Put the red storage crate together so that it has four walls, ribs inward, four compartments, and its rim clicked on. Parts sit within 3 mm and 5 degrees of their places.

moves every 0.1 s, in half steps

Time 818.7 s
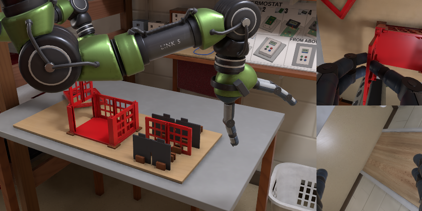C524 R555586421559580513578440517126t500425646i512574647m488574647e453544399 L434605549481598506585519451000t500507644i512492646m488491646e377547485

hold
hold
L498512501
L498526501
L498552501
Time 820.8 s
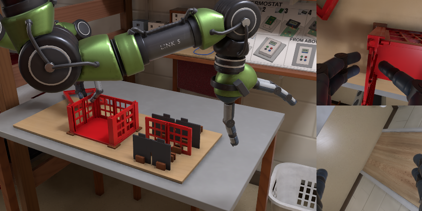C524 R555586421559580513578440517126t500425646i512574647m488574647e453544399 L433626550481598506585519451027t500523645i512479646m488478646e379547488

L508458494500504500500
L519440482500512500500
L546440462500528500500
L576456442502544499500
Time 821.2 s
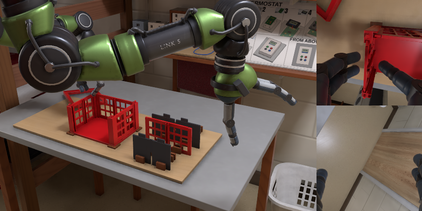C524 R555586421559580513578440517126t500425646i512574647m488574647e453544399 L437618547481598507582519446027t500523646i512479646m488478646e378547487

L603476424502558499500
L618488414502566499500
L625494409500572497500
L625496406499574498500
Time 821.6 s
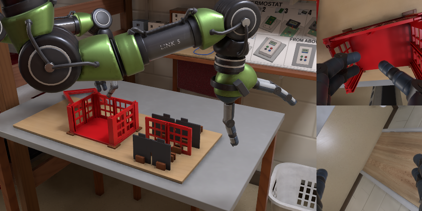C524 R555586421559580513578440517126t500425646i512574647m488574647e453544399 L455615535485598515558521421027t500523646i512479646m488478646e381547493

L625498406500574497500
L628500406500574497500
L628504406500574497500
L628508406497574497500
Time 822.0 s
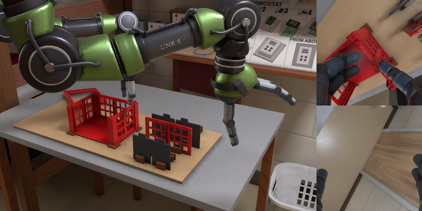C524 R555586421559580513578440517126t500425646i512574647m488574647e453544399 L477615520493598520520521404027t500523646i512479646m488478646e395547499

L628510406497574497500
L630510407497574497500
L627506409497572497500
L622504411497570497500
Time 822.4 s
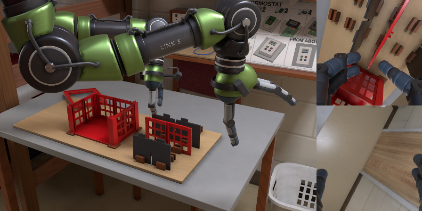C524 R555587421559580513578440517126t500425646i512574647m488574647e453544399 L499617505503598520479521405027t500523646i512479646m488478646e417542499

L600500427499558496500
L573498444500544497500
L543498467499528498500
L520498483
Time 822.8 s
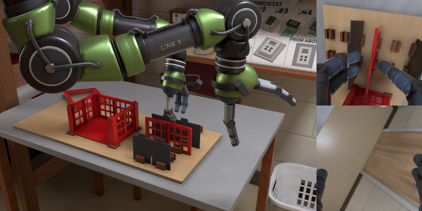C524 R556587421559580513578440517126t500425646i512574647m488574647e453544399 L514617494510598519453521414027t500523646i512479646m488478646e434534497

L506498495
hold
hold
hold
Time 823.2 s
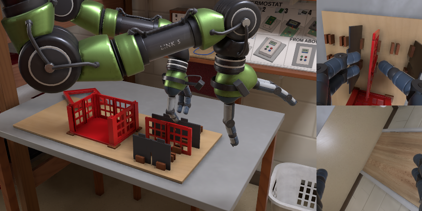C524 R555587421559580513578440517126t500425646i512574647m488574647e453544399 L515617494510598518451520415027t500523646i512479646m488478646e435533497

L497508503
L495520504
L494538505
L495552504
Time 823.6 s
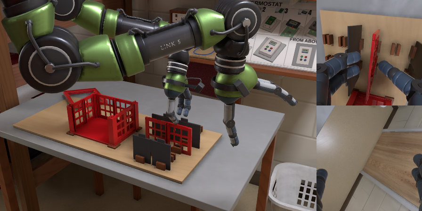C524 R555587421559580513578440517126t500425646i512574647m488574647e453544399 L515620494510598518451520415027t500523646i512479646m488478646e436532497

L497550503
L498540501
hold
L497510500
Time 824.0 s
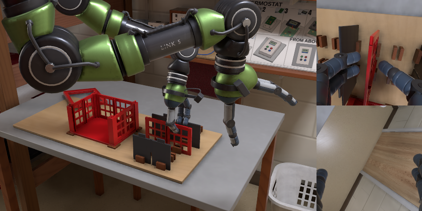C524 R555587421559580513578440517126t500425646i512574647m488574647e453544399 L515628494510598518451520415027t500523646i512479646m488478646e441529497

hold
Lt500496500i500503501m500503501
Lt500495500i500504501m500504501
Lt500495500m500505500
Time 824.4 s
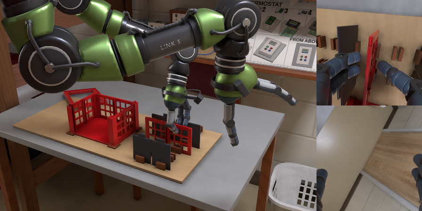C524 R555587421559580513578440517126t500425646i512574647m488574647e453544399 L515628494510598518451520415023t500520646i512480647m488480647e442528497

Lt500495500i500506500m500506500
Lt500495500i500506500m500506500
Lt500495500i500506500m500506500
Lt500495500i500506500m500506500
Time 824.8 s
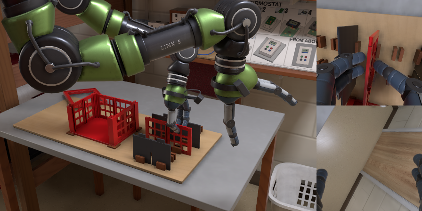C524 R555587421559580513578440517126t500425646i512574647m488574647e453544399 L515628494510598518451520415011t500514646i512486647m488486647e442528497

Lt500495500i500506500m500506500
Lt500495500i500506500m500506500
Lt500495500i500506500m500506500
Lt500495498i500505498m500505498
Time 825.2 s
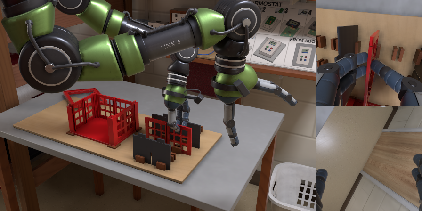C524 R555587421559580513578440517126t500425646i512574647m488574647e453544399 L515628494510598518451520415002t500510646i512491648m488491648e442528497

L496498501t500485492i500512494m500512494
Lt500476485i500519489m500519489
Lt500474484i500520489m500520489
L497494500i500521489m500521489
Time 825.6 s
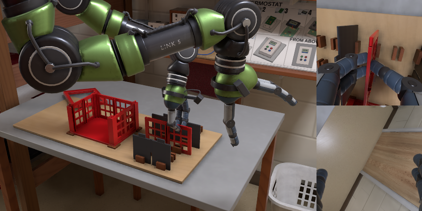C524 R555587421559580513578440517126t500425646i512574647m488574647e453544399 L515628494510598518451520415000t500508644i512492647m488492647e442528497

L497482500
L497462500t500476486
L497432500
L498402501
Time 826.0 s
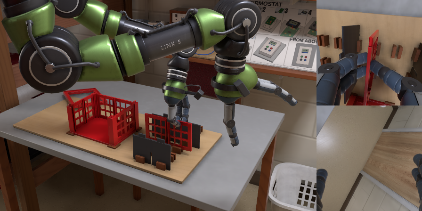C524 R555587421559580513578440517126t500425646i512574647m488574647e453544399 L515623494511598518451520415000t500508644i512492647m488492647e438531497

L498384501
L497380500
L497398500
L497426500
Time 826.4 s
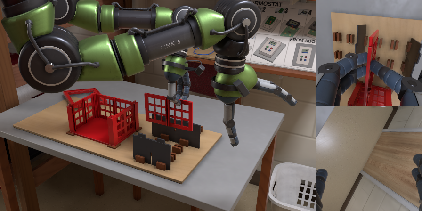C524 R555587421559580513578440517126t500425646i512574647m488574647e453544399 L515605494511598517451520415000t500508644i512492647m488492647e432535497

L497456500
hold
hold
hold
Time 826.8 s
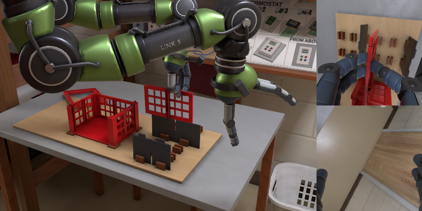C524 R555587421559580513578440517126t500425646i512574647m488574647e453544399 L515600494510598518451520415000t500508644i512492647m488492647e431535497

hold
L484486503520512486500
L467474507537530472500
L435468515545562460500
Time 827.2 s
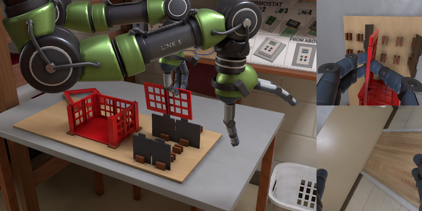C524 R556587421558580513578440517126t500425646i512574647m488574647e453544399 L513597495522594527445535424000t500508644i512492647m488492647e426538495

L405470527541590455500
L384480539528612461500
L375488547514626473500
L375494550506630482500
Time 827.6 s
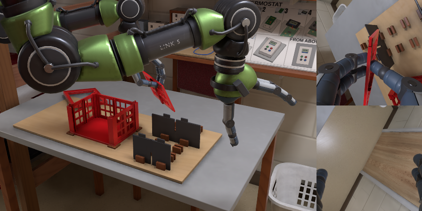C524 R555586421559580513578440517126t500425646i512574647m488574647e453544399 L495594501556582514422557474000t500508644i512492647m488492647e396547495

L378498547501630489500
L383502543500630497500
L386502541501630504500
L387502542503632510500
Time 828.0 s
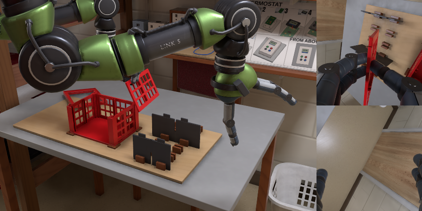C524 R555586421559580513578440517126t500425646i512574647m488574647e453544399 L476594507552581471427559533000t500508644i512492647m488492647e378547494

L385500544506634513500i500522488m500522488
L385500544514636517500
L386498541527638519500
L386498541535638517500
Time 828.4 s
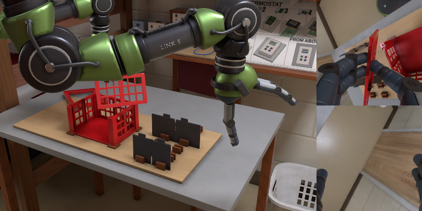C524 R555587421559580513578440517126t500425646i512574647m488574647e453544399 L457594514513587453469548582000t500508644i512492647m488492647e377547492

L387498540540638511500
L392502536539628504500
L401506531540614498500
L424514522535586495500
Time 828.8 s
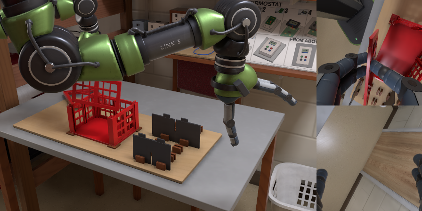C524 R555586421559580513578440517126t500425646i512574647m488574647e453544399 L438595520484596476532528590000t500508644i512492647m488492647e364545487

L452520514526556494500
L477520506516528494500
hold
Lt500477487
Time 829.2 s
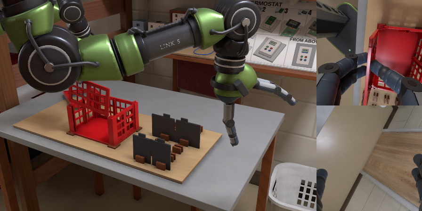C524 R555586421559580513578440517126t500425646i512574647m488574647e453544399 L434598521483598488548519585000t500508644i512492647m488492647e354542485

hold
hold
hold
L497500500500500497500
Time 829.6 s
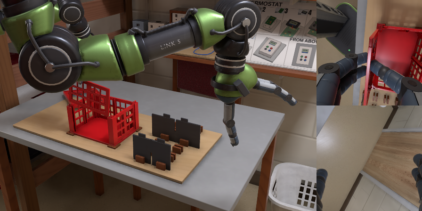C524 R555586421559580513578440517126t500425646i512574647m488574647e453544399 L434598521483598488548519585000t500508644i512492647m488492647e354542485

L496504501499500496500
L494508502498500494500
L494510502
L494512499496500495500
